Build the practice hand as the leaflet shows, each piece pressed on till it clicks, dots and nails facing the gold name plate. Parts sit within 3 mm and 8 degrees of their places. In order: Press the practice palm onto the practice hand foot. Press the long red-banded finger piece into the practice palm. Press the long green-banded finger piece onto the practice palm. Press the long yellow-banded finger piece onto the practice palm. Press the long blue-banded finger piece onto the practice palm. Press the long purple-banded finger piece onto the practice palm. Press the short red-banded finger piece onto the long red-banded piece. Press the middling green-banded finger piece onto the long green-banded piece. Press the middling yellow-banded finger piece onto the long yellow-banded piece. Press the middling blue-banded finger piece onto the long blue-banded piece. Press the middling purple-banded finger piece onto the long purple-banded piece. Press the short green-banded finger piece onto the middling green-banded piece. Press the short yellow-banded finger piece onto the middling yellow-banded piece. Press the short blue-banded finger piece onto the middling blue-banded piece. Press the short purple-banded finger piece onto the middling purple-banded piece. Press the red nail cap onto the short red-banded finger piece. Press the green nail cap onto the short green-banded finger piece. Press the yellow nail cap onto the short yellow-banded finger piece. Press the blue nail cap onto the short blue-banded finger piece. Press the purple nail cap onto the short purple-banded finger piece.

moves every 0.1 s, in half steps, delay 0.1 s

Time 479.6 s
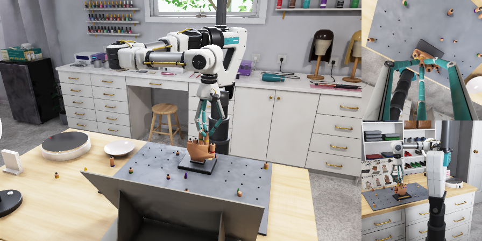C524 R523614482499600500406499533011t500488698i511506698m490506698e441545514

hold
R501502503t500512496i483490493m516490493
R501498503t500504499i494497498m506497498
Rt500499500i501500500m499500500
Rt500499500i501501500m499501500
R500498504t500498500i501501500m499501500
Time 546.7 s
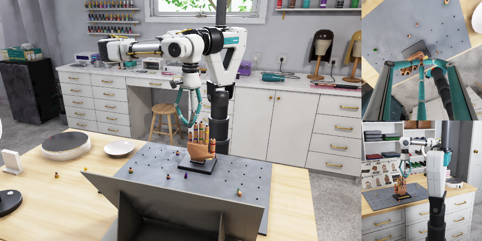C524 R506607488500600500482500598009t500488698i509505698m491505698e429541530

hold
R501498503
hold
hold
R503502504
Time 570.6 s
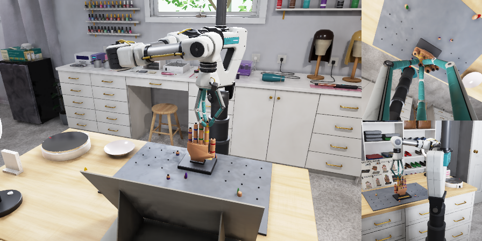C524 R522604482501600502406500533010t500486698i508504698m490505699e441545514

hold
hold
R501504503
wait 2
R501506503i484487492m520483489
hold
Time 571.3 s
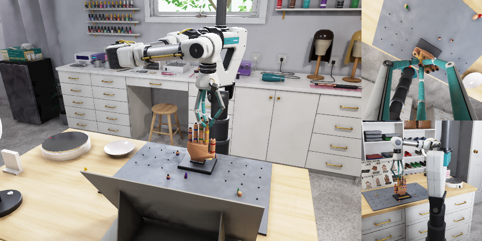C524 R522604482501600502406500533009t500486698i508504698m490505698e441545514

R501508503
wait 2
R503502504t500509497i492494497m510491496
R503498504t500500501i500500501m500500501
Rt500499500i501500500m499500500
Rt500499500i501500500m499501500
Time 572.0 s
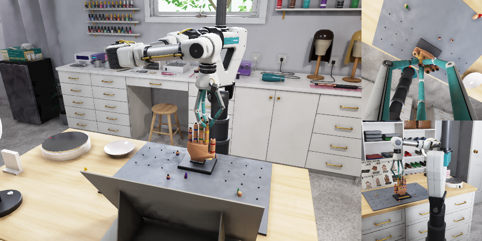C524 R522604482501600502406500533011t500485698i509504699m490505699e441545514

R501498503t500498499i501501499m499500499
R501492503i501501500m499500500
R501474503m498500500
R499452506t500501500i501500500m499500500
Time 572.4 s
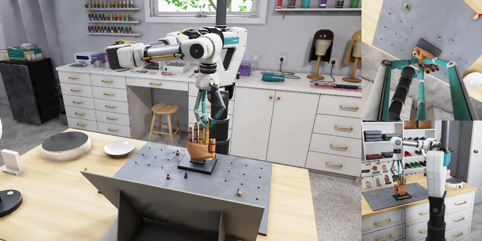C524 R522604482500600502406500533016t500482698i510505699m488506699e441545514

R488422516500508500500i502501500m498502500
R472404531499516502500t500500501i505503500m497503500
R445406549499530502500m497503501
R423426568499540502500t500497501i504503501m497502501
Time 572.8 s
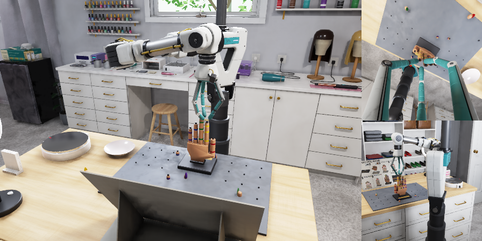C524 R519592484501600502408500538021t500483698i514507699m485508699e439542516

R410474581499546502500
R408520582499548502500t500497501i502502501m498501500
R420568575499550502500
R433598561502550501500m499501500
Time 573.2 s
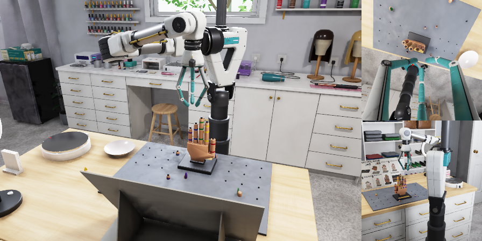C524 R505589496500600500420500560027t500479700i517510700m482510700e426538535

R451618547500550500500e454482606
R463628536500550500500e468488582
R475634526500550500500
R482638520500550500500
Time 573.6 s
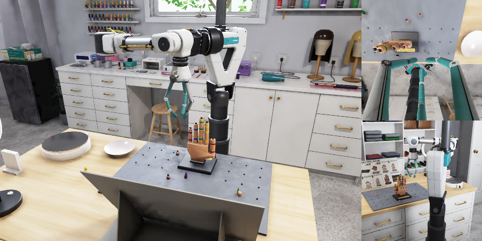C524 R496608503500600500440500580028t500479700i517510700m482510700e420536548

R489638515498544499500
R492632512497536501500
R496612509497524501500
R499588506
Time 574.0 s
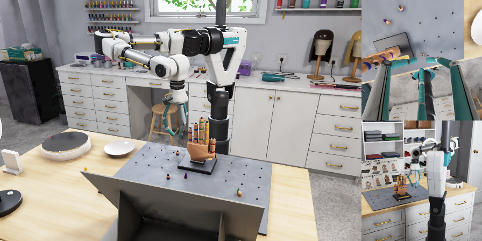C524 R494631505500600500461500592028t500479700i517510700m482510700e420536548

R501556503
R501530503
R501512503
hold
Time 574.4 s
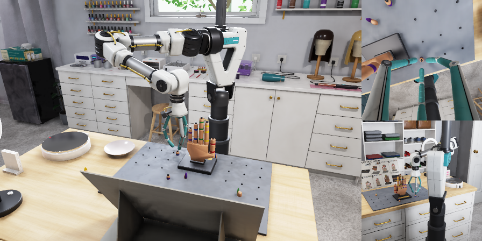C524 R494640506500600500465500594028t500479700i517510700m482510700e421537545

hold
hold
R502508501
R502520501
R502532501
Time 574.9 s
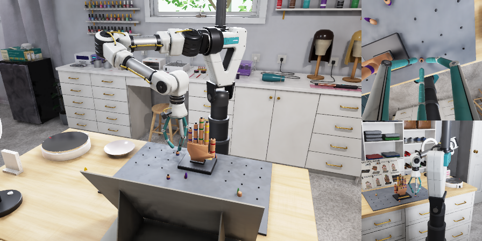C524 R494641506500600500465500594028t500479700i517510700m482510700e421538545

R502536501t500504500i497498500m503499500
R501530503t500506500i495497500m504497500
R501522503t500506500i495497500m504497500
Rt500505500i496497500m504497500
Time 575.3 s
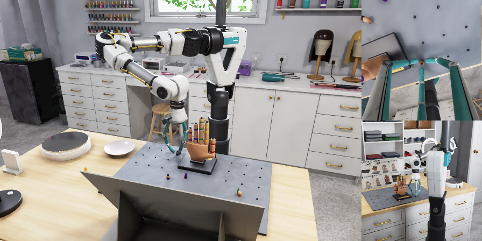C524 R494647505500600500465500594020t500484700i514508700m485508700e422539543

Rt500502499i497498499m502499499
Rt500507498i492495497m508496497
Rt500504500i497498500m504498500
R503494504t500501500i499499500m501500500
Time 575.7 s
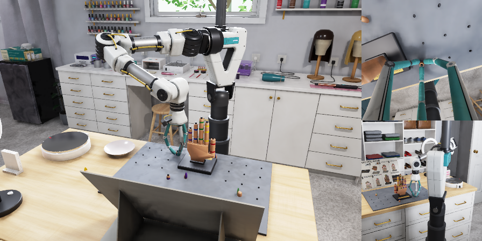C524 R494648505500600500465500594011t500488699i510506699m489506699e422539542

R503488504t500504498i493496497m506497498
R503476504t500507496i488493494m510494495
R501462503i489494495
R501448503t500507498i490495496
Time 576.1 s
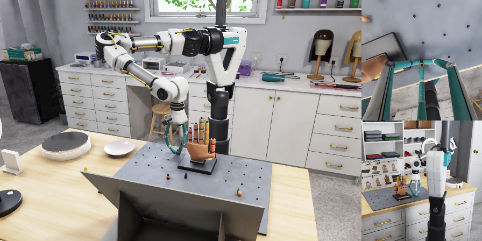C524 R494646505500600500465500594010t500489698i509505699m489506699e422538544

R501442503
R501454503
R503472504
hold
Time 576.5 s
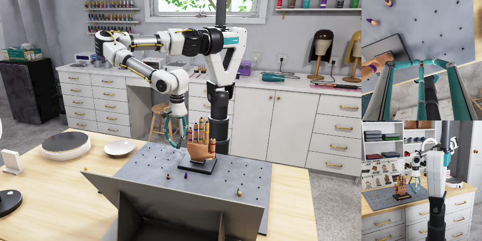C524 R494638505500600500465500594010t500489699i509505699m489506698e421536546

hold
hold
R501498503
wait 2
R500500500
hold
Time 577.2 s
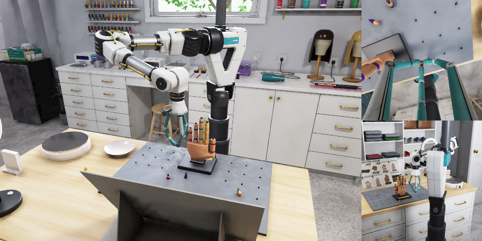C524 R494638505500600500465500594010t500489699i509505699m489506698e421536546

Ri491494497m510495497
hold
hold
R503472504
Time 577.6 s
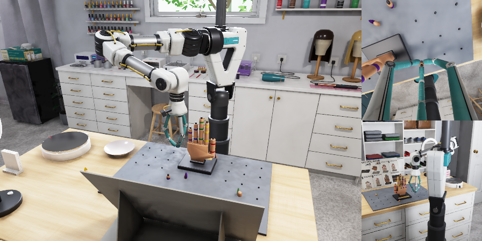C524 R493638505500600500465500594010t500489699i509505699m489506699e421537546

R504444502500502500500e491498523
R509408495500504500500
R518386486500508500500
R531376473500512500500
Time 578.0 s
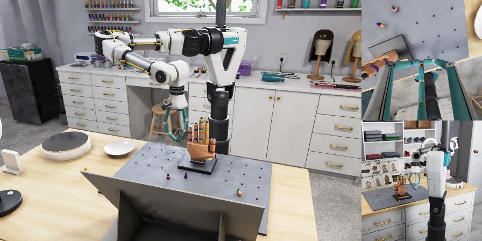C524 R494629504500600500466500594010t500489699i509505699m489506699e420536548

R543374461500516500500
R552378447500518500500
R560384440502518501500
R564398435502516501500
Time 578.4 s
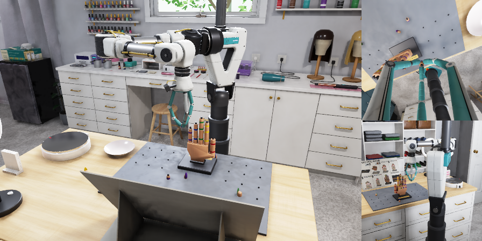C524 R502607496500600500476500597010t500489699i509505699m489506699e424539538

R566414436500514500500
R554452448
R536484466
R518506484
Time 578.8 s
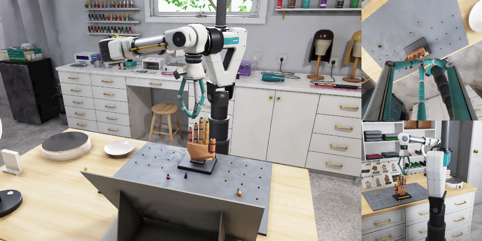C524 R511597487500600500481500598010t500489699i509505699m489506699e432541524

R507510495
hold
hold
hold
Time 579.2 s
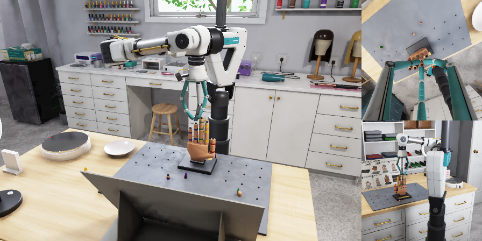C524 R512598486500600500482500598010t500489699i509505699m489506699e433542523

hold
hold
hold
R502498505
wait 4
